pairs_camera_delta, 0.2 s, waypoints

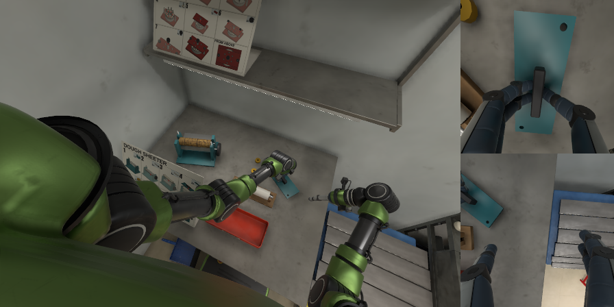R 427 214 818, 8 40 91, 96 21 -17, 126, tips 0 -75 146, 12 74 147, -12 74 147. L 272 123 1011, 0 54 84, 88 -40 25, 10, tips 0 14 145, 12 -13 146, -12 -13 146. Base. Head 26 57. Camera 1808, 0 -54 -84

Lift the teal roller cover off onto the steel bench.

R: position x=+0 y=+0 z=+0 | L: position x=+0 y=+2 z=+2 rotation rx=+0.1 ry=+0.0 rz=+0.0 grip=-10 thumb thumb_x=+0 thumb_y=-22 thumb_z=-10 index index_x=+0 index_y=+22 index_z=-11 middle middle_x=+0 middle_y=+20 middle_z=-10 | base forward=+0 left=+0 turn_left=+0.0 | head pan=-0.2 tilt=+0.0
